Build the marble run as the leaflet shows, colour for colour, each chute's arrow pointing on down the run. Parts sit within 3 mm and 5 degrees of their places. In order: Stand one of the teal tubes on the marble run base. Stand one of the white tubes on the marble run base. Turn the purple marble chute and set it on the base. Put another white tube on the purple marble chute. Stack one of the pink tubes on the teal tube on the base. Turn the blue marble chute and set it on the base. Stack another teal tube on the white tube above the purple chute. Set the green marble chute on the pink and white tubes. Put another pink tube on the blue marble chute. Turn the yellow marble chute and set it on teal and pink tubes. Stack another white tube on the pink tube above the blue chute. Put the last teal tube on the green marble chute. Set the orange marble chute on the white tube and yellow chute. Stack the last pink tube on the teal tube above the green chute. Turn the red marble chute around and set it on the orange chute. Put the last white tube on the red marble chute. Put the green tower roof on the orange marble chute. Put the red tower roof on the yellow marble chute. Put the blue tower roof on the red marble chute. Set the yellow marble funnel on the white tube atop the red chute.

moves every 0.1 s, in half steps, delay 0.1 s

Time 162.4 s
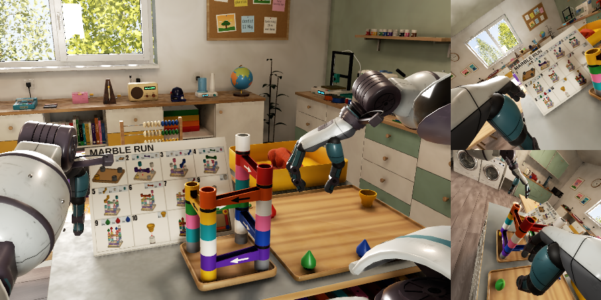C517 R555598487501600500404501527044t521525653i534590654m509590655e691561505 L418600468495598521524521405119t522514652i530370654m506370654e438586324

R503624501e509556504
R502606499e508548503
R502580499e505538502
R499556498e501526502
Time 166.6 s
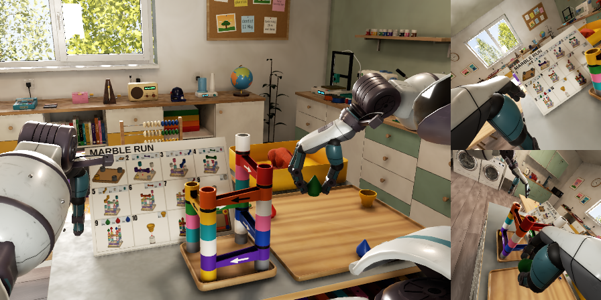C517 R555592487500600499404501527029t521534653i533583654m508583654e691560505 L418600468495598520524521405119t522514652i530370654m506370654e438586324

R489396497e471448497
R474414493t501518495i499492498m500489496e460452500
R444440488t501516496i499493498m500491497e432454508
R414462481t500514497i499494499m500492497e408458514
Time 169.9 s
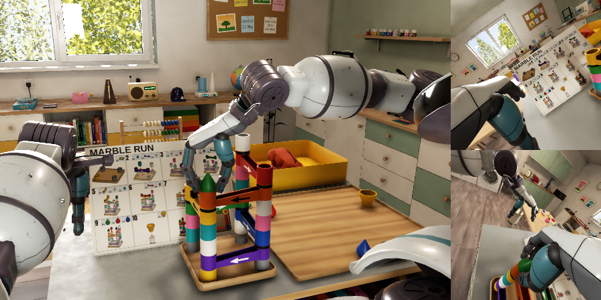C517 R492588471501600500404501527029t521533653i534583654m509583654e624544506 L418600468495598520524521405119t522514652i530370654m506370654e438586324

Rt501510498i499496499m500494498
R500504500t500499500i501500500m501500500
Rm500501500
Rt500499500i500501500m500501500
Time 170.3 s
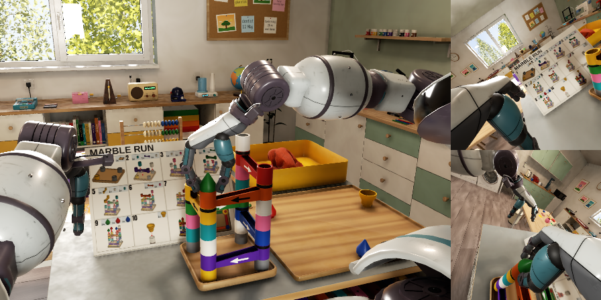C517 R492588471501600500404501527032t522532653i534584654m509584654e624544506 L418600468495598520524521405119t522514652i530370654m506370654e438586324

Ri500501500m500501500
Rt500499500i500502500m500501500
R500490500t500495500i500505500m500505500
R500470500t500494500i500506500m500506500
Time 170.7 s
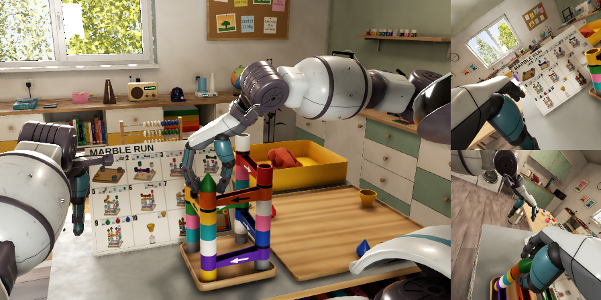C517 R492588471501600500404501527035t521530653i534585654m509586655e624544506 L418600468495598520524521405119t522514652i530370654m506370654e438586324

R500442500t500496500i499504500m500504500
R500416500e499462485
R503404505e505456484
R512410519e511464487
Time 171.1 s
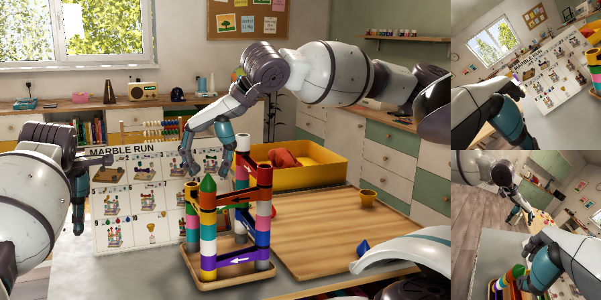C517 R492576471501600499404501527044t521526653i533590654m509590655e623540504 L418600468495598520524521405119t522514652i530370654m506370654e438586324

R526428545e529482499
R540450578e548500509
R554470605e560514516
R561488619e569528521
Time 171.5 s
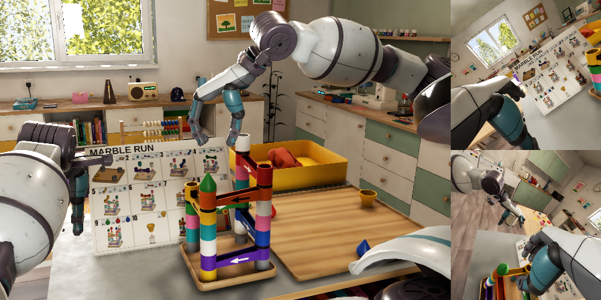C517 R497562481501600500404501527044t521526653i533590654m509590655e628535503 L418600468495598521524521405119t522514652i530370654m506370654e438586324

R563500623e569534521
R563502623500500500500e567532517
R564504620e564532514
R565504622e556530512
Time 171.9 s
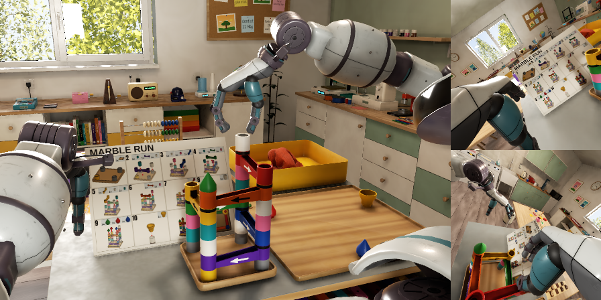C517 R510562506501600499404501527044t521526653i533590654m509590655e642541507 L418600468495598521524521405119t522514652i530370654m506370654e438586324

R565504622e552528509
R563504623e544524507
R562504621e537526506
R563506623e530524505
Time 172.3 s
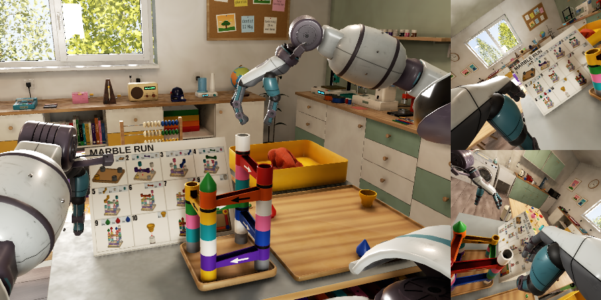C517 R523563530501600499404501527044t521526653i533590654m509590655e653547509 L418600468495598521524521405119t522514652i530370654m506370654e438586324

R561512619e527522504
R560524613e522522504
R549544592
R534564566
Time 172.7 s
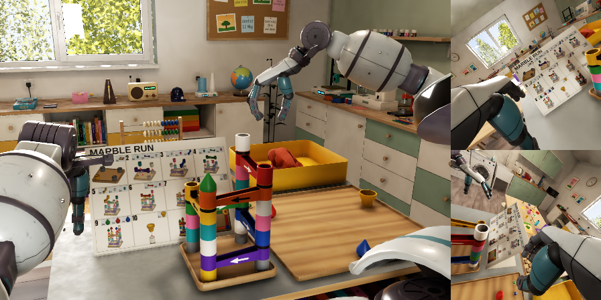C517 R536566553501600499404501527044t521526653i533590654m509590655e658552511 L418600468495598521524521405119t522514652i530370654m506370654e438586324

R517584536
R505608513e529550508
R501624502e534556505
R499634498e532558506 Le501500502
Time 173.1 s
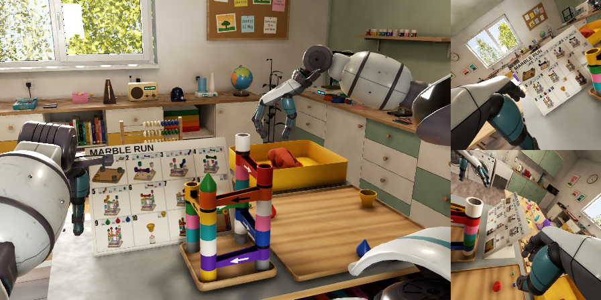C517 R539582560501600499404501527044t521526653i533590654m509590655e662561512 L418600468495598520524521405119t522514652i530370654m506370654e438586324

R500640500e527566504
R498632501e523558502
R502632499e519560502
R500612500e513548500
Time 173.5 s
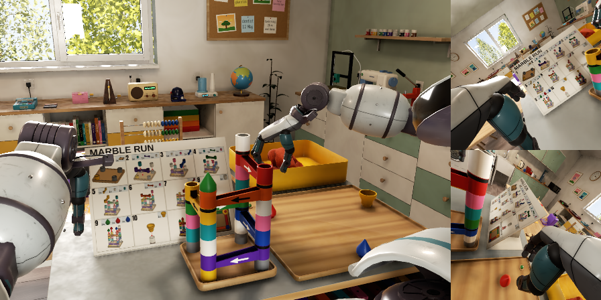C517 R539612559501600499404501527044t521526653i533590654m509590655e667573513 L418600468495598520524521405119t522514652i530370654m506370654e437587324

R500590500e511538499
R499568498e506528499
R499546498e506520499
R500520500
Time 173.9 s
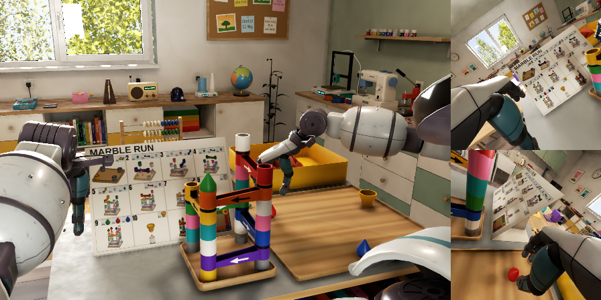C517 R539629559501600499404501527044t521526653i533590654m509590655e669581513 L418600468495598520524521405119t522514652i530370654m506370654e438587324

hold
hold
hold
R498518501
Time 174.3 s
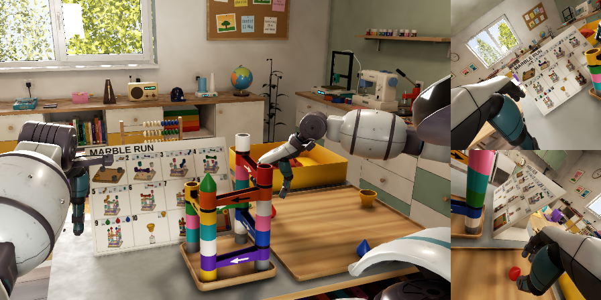C517 R539631559501600499404501527044t521526653i533590654m509590655e669582513 L418600468495598521524521405119t522514652i530370654m506370654e437587324

R498538501
R497558499
R500560500
R500552500501500502500e502518499
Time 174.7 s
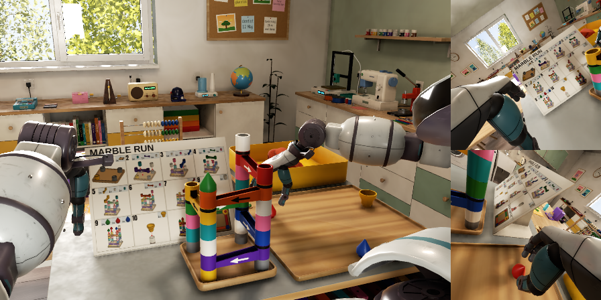C517 R539637559501600499404501527044t521526653i533590654m509590655e669585513 L418600468495598520524521405119t522514652i530370654m506370654e437587324

R500540500
R500524500
R500518500
R500510500
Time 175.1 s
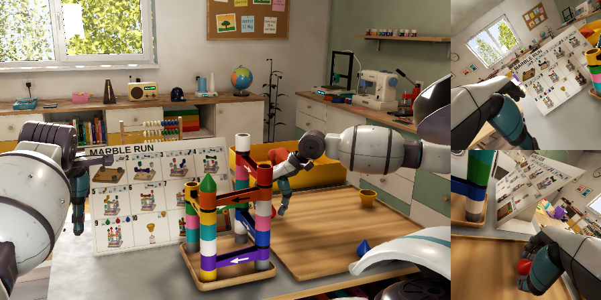C517 R539646559500600499404501527044t521526653i533590654m509590655e669589513 L418600468495598520524521405119t522514652i530370654m506370654e438586324

hold
hold
hold
Rt500503500m500498500
Rt500506500i500496500m500495500
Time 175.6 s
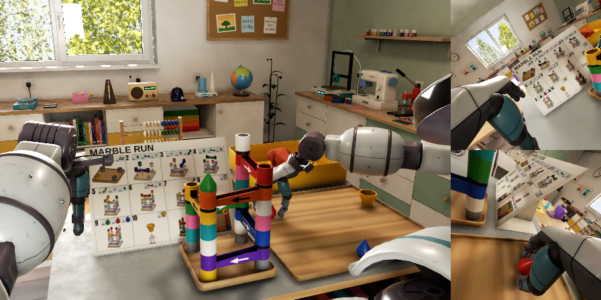C517 R539647559500600499404500527044t521526653i533590654m509590655e669589513 L418600468495598520524521405119t522514652i530370654m506370654e438586324

Ri500493500m500495500
Rt500504500i500491500m500495500
Rt500504500i500496500m500495500
Rt500499500i500501500m500499500
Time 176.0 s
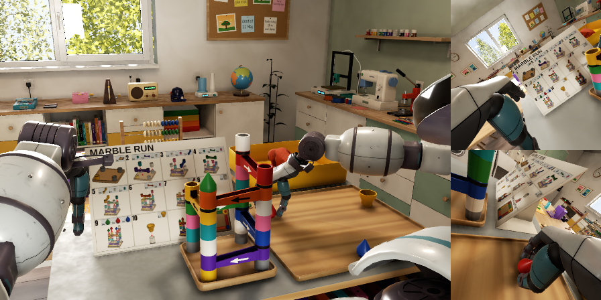C517 R539647559500600499404500527032t521531653i533583654m509584655e669589513 L418600468495598520524521405119t522514652i530370654m506370654e438586324

Rt501510498i500497499m500496498
Rt502520495i499492498m499492497
Rt502518495
R500496500t501518495i499491498m500491497
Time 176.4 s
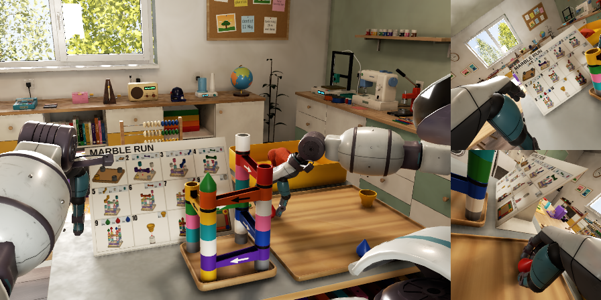C517 R539647559500600499404500527029t522534653i534583654m509583654e669589513 L418600468495598520524521405119t522514652i530370654m506370654e438586324

R500478500t501516496m500492497
R500454500
R500426500t501515496i498492498
R500406500t501514496m500493497e498456501
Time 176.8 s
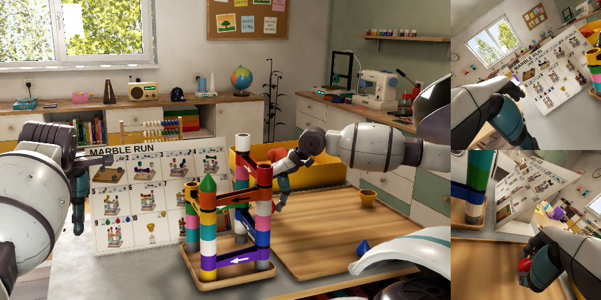C517 R539643559500600499404500527028t521534653i534583654m509583654e669588513 L418600468495598520524521405119t522514652i530370654m506370654e438586324

R498384501t501515496e494444501
R500374500t501513497i499493498m500494498e489442501
R499366498e488444499
R499368498e486444498
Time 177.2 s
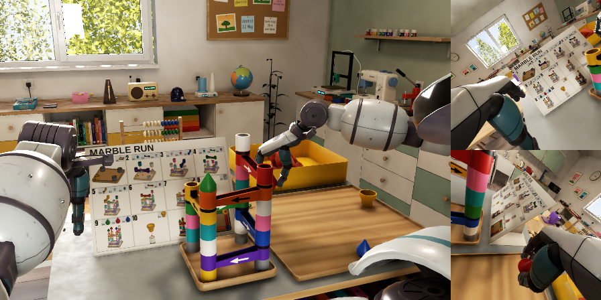C517 R539621560500600499404500527029t521534653i533583654m509583654e669578513 L418600468495598520524521405119t522514652i530370654m506370654e438586324

R497372499e477440498
R496382500
R481400494
R460424484
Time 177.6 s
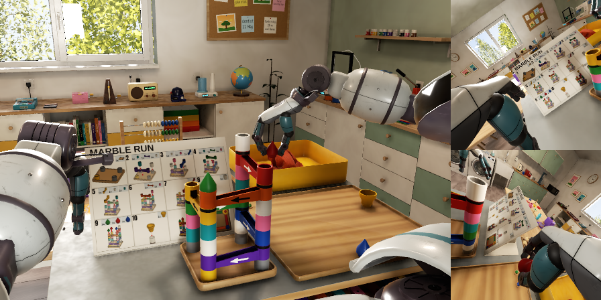C517 R538595560500600499404500527029t521534653i533583654m509583654e665567513 L418599468495598521524521405119t522514652i530370654m506370654e438585324

R425444471t501515496i499492498m500493498e430462500 Le499500498
R398458458t501514496i499493498m500494498e416464498
R385476442t501515496i499492498m500493498e408470496 Le500506500
R387484432t501514497i499493499m500494498e410474495
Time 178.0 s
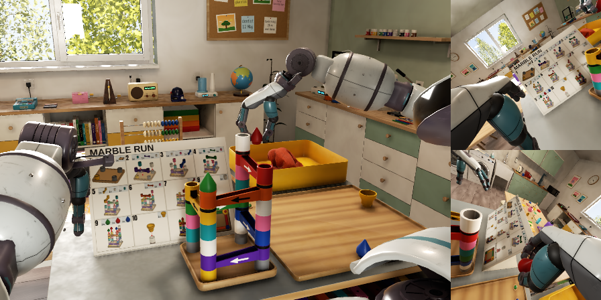C517 R522582553500600499404501527029t521534653i534583654m509583654e652560513 L418600468495598520524521405119t522514652i530370654m506370654e438585324

R393496423t502517495i499491498m500492497e419480492
R398496415500500500500t502519495i499490498m500491497e427482488
R407496406t502516496i499491498m500492498e428480487
R412498399t501513497i499493498m500494498e436482486
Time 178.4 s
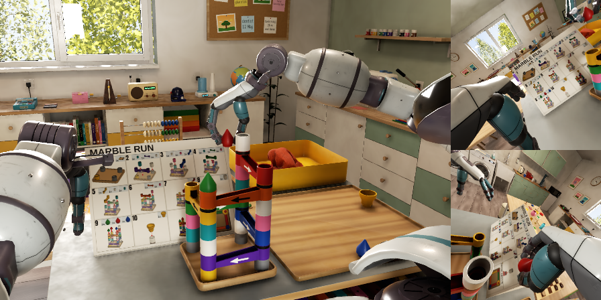C517 R501581538501600499404501527028t521534652i534583654m509583654e635555511 L418600468495598520524521405119t522514652i530370654m506370654e438586324

R422498392t501512497e443478485
R432504389t501513497e450484485
R446512395t502515496i498492498m500493497e462488488
R459522411t502518495i498491497m500492497e469496491
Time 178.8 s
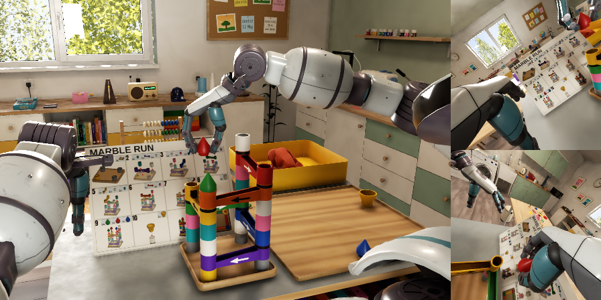C517 R486581516501600499404501527029t521534653i534583654m509583654e623551508 L418600468495598520524521405119t522514652i530370654m506370654e438586324

R474532441t502519495m500491497e482502496
R486532469t502520494i499490497e491508500
R496520488t502521494e499510503
R501508497t502515496i499492498m500494498
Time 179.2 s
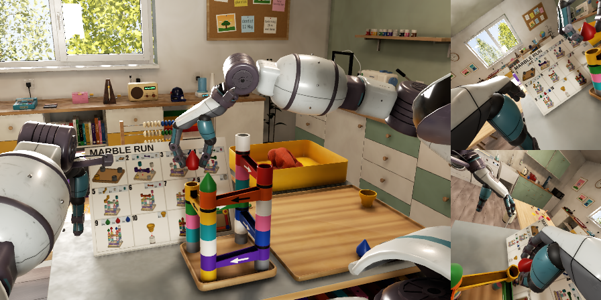C517 R481587505501600499404501527028t521534652i534583654m509583654e618551507 L418600468495598520524521405119t522514652i530370654m506370654e438586324

Rt502513497i498493499
hold
hold
R497518495
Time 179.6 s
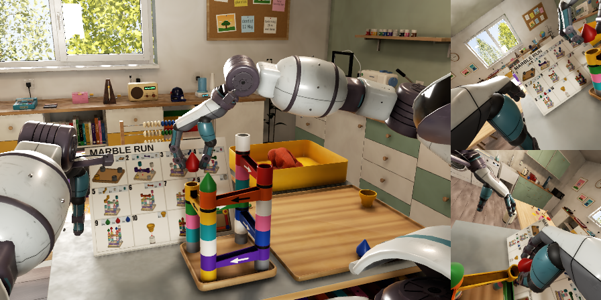C517 R481587505501600499404501527029t522534653i533583654m509583654e618552507 L418600468495598520524521405119t522514652i530370654m506370654e438586324

R495536491
R497544490
R497536495
R498526496501500502500t501512497i499493498m500495498
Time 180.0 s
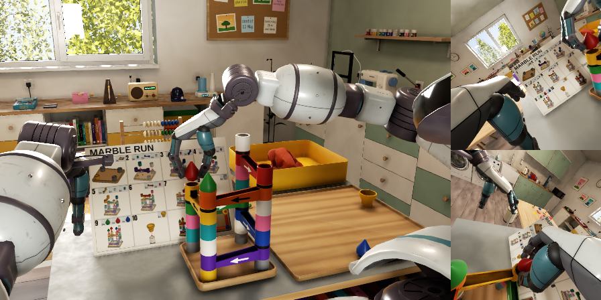C517 R480593504501600499404501527029t522534653i533583654m509583654e618555508 L418600468495598520524521405119t522514652i530370654m506370654e438586324

R499518498e503500501
R502514499e503498501
R500512500
R500510500t501513497m500494498
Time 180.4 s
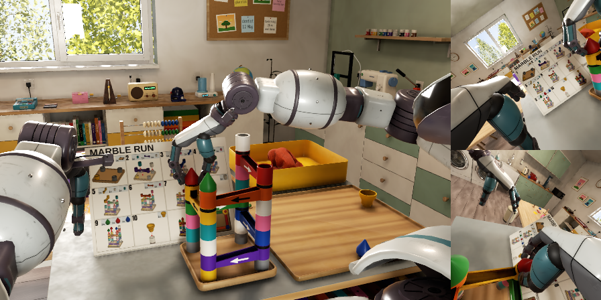C517 R480597503500600500404501527029t522534653i533583654m509583654e619556508 L418600468495598521524521405119t522514652i530370654m506370654e438586324

R500510500
hold
R500502500
Rt502516496i499492498m500493498
Rt501514496i499493498m500494498
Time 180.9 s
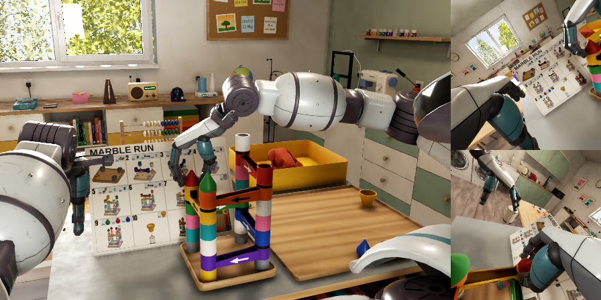C517 R480598503500600500404500527029t521534653i533583654m509583654e619557508 L418600468495598520524521405119t522514652i530370654m506370654e438586324

Rt501516496i499491498m500493498
Rt501508498i499496499m500496499
Rt501500500i499500500m500499500
Rt500499500i500501500m500501500
Ri500501500
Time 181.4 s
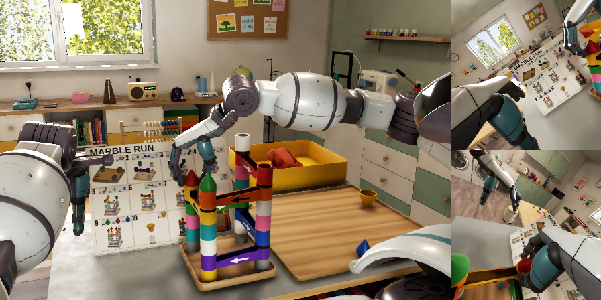C517 R480598503500600500404500527029t521534653i534583654m509583654e619557508 L418600468495598520524521405119t522514652i530370654m506370654e438586324

Rt500499500i500501500m500501500
Ri500501500m500501500
R500490500t500495500i500505500m500505500
R500472500t500494500i500505500m500507500
R500442500m500505500
R500416500m500501500e494460488
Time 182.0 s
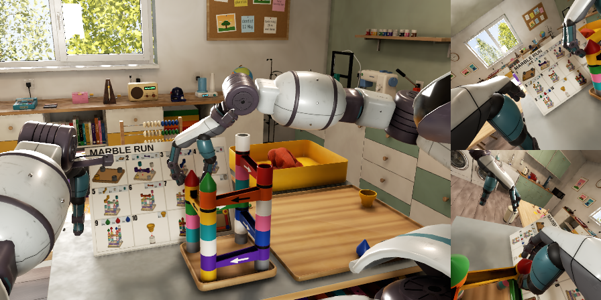C517 R480596503500600499404500527041t521528653i534589654m509589654e619556508 L418600468495598520524521405119t522514652i530370654m506370654e438586324

R502398499e489448483
R501394497e488448481
R512404494e502454486
R534428487e520466494
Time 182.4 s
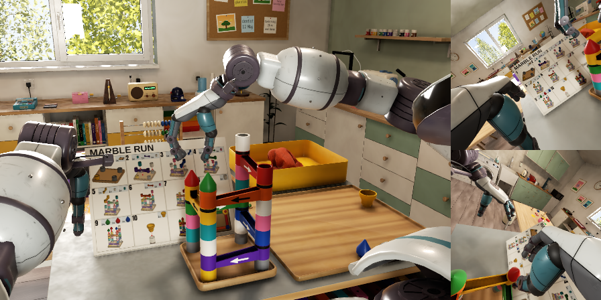C517 R480581503500600499404500527044t521526653i534590654m509590654e617547505 L418600468495598520524521405119t522514652i530370654m506370654e438586324

R564452480e555478506
R595476474e583486513
R616496472e606496518
R627510471e615508517
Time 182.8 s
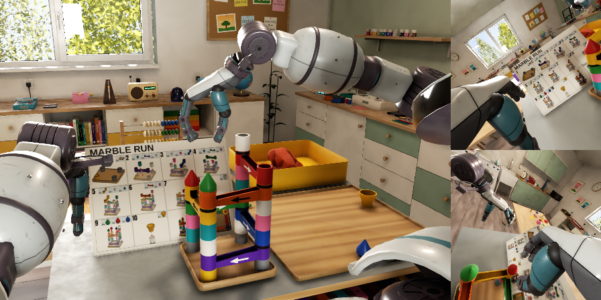C517 R491567500500600500404500527044t521526653i534590654m509590654e627542506 L418600468495598521524521405119t522514652i530370654m506370654e438586324

R628518473e619512513
R629522479e624518508
R630524482e623522502
R633526488e626526496
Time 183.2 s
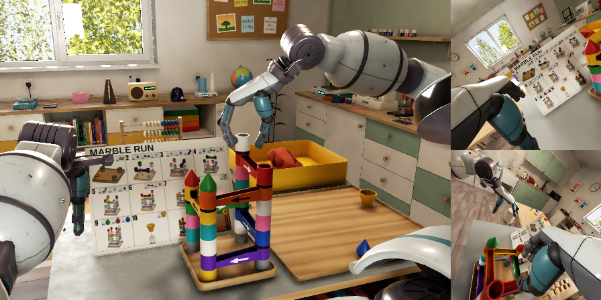C517 R513569495499600500404499527044t521526653i534590654m509590654e651544508 L418600468495598521524521405119t522514652i530370654m506370654e438586324

R631526493
R632522499
R632524504498500496500
R632524508e629538467
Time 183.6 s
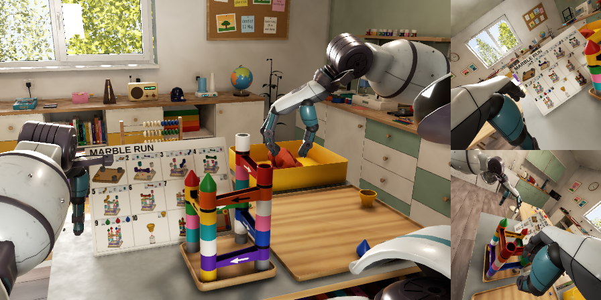C517 R539574492499600500404499527044t521526653i534590654m509590654e677550507 L418600468495598521524521405119t522514652i530370654m506370654e438586324

R631524514e625536458
R630524521e626542451
R627528524e620546445
R625536528e618548437
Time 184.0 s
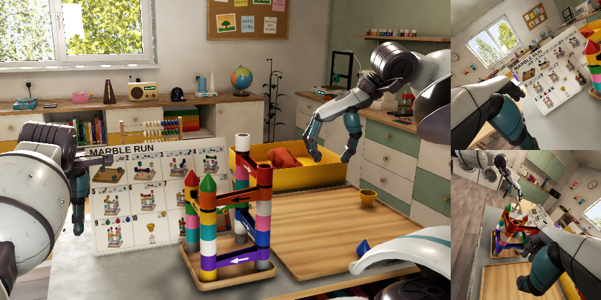C517 R569579495500600500404500527044t521526653i534590654m509590654e703559499 L418600468495598521524521405119t522514652i530370654m506370654e438586324

R611548528e607550436
R590564526e587548442
R559582519e562542455
R528596510e543534469
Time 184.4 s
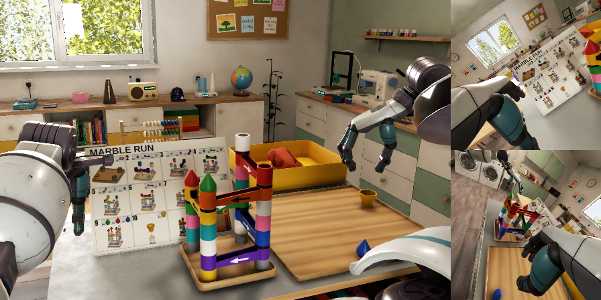C517 R591588500500600499404500527044t521526653i534590654m509590654e724568486 L418600468495598521524521405119t522514652i530370654m506370654e438586324

R508612503
R500624500
R500624500
R500610500
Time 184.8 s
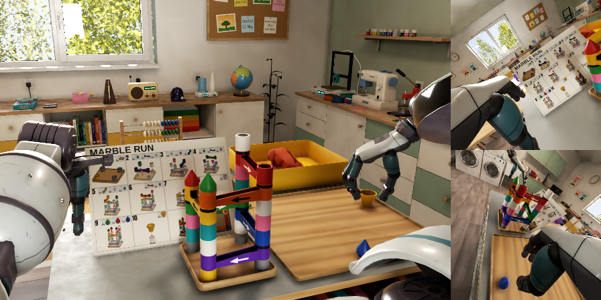C517 R595609501501600499404501527044t521526653i534590654m509590654e731576482 L418600468495598521524521405119t522514652i530370654m506370654e438586324

R500586500
R500562500
R500538500
hold
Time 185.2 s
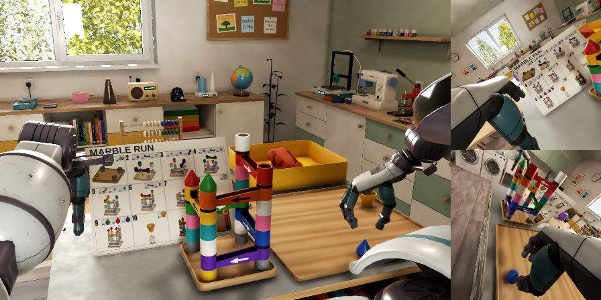C517 R595628501501600499404501527044t521526653i534590654m509590654e733581480 L418600468495598520524521405119t522514652i530370654m506370654e438586324

hold
hold
hold
R502520499
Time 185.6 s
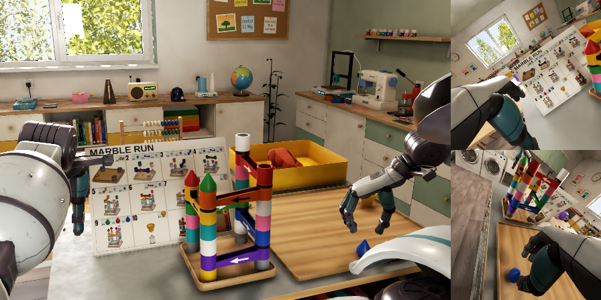C517 R595630500501600499404501527044t521526653i534590654m509590654e733581480 L418600468495598520524521405119t522514652i530370654m506370654e438586324

R504540500e506502495
R504556500
R503558501
R500554500
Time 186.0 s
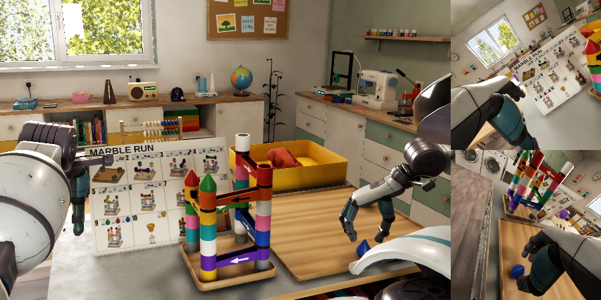C517 R596638500501600499404501527044t521526653i534590654m509590654e734582479 L418600468495598520524521405119t522514652i530370654m506370654e438586324

R500542500
R499528498
R499518498
R500508500
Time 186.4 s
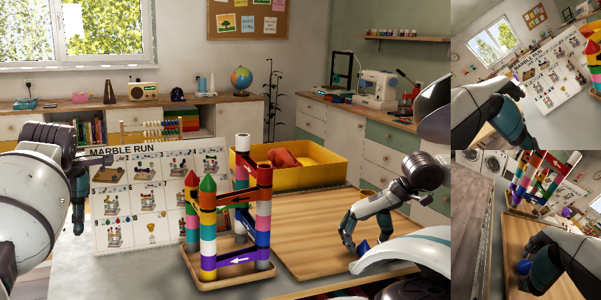C517 R596646500501600499404501527044t521526653i534590654m509590654e733584479 L418600468495598520524521405119t522514652i530370654m506370654e438586324

hold
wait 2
Rt500503500i500498500m500497500
Rt500506500i500494500m500496500
Rt500504500i500491500m500496500
